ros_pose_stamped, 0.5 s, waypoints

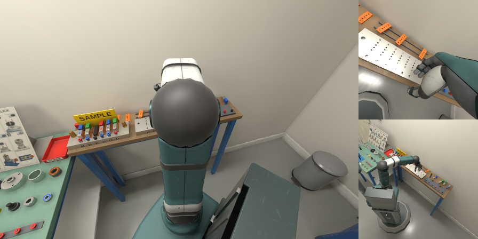R 333 -309 141, -20 24 -95, 61 -73 -31, 37, tips 15 21 124, 24 72 125, 6 73 125. Base. Head -53 44. Camera -10 107 600, 43 -57 -69, -80 -60 0
pose: {position: {x: 0.3327, y: -0.3087, z: 0.1410}, orientation: {x: -0.929, y: -0.335, z: 0.054, w: 0.148}}
gripper: {position: 0.0365}
thumb: {thumb_x: 0.0152, thumb_y: 0.0211, thumb_z: 0.1241}
index: {index_x: 0.0236, index_y: 0.0723, index_z: 0.1252}
middle: {middle_x: 0.0061, middle_y: 0.0728, middle_z: 0.1249}
base: {forward: 0.0000, left: 0.0000, turn_left: 0.000}
head: {pan: -0.924, tilt: 0.768}

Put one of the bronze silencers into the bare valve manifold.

pose: {position: {x: 0.2971, y: -0.4854, z: 0.0887}, orientation: {x: -0.977, y: -0.209, z: 0.005, w: 0.030}}
gripper: {position: 0.0368}
thumb: {thumb_x: 0.0153, thumb_y: 0.0207, thumb_z: 0.1242}
index: {index_x: 0.0236, index_y: 0.0725, index_z: 0.1252}
middle: {middle_x: 0.0061, middle_y: 0.0729, middle_z: 0.1249}
base: {forward: 0.0003, left: 0.0000, turn_left: 0.000}
